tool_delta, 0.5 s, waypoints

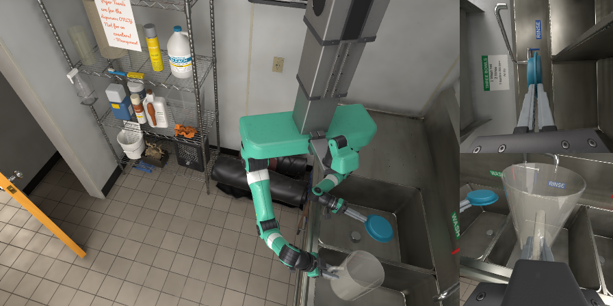R 404 1141 347, 80 59 -8, -10 0 -100, 13. L 629 1229 620, 85 8 -52, -10 100 -2, 4. Base. Camera 2222, 0 77 64, 100 0 0

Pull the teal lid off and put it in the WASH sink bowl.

R501500500500501500487 L379615556464511496496
